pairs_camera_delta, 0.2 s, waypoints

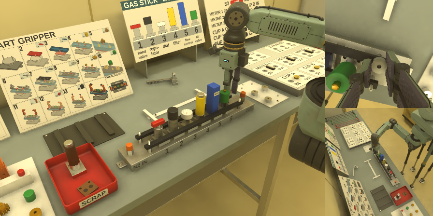R 226 -63 901, 4 84 55, 62 -45 64, 22. Base. Camera 526, -4 -84 -55

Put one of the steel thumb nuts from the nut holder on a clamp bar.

position x=+0 y=+1 z=+1 rotation rx=+0.9 ry=+20.5 rz=+13.4 grip=-9 | base forward=+0 left=+0 turn_left=+0.0
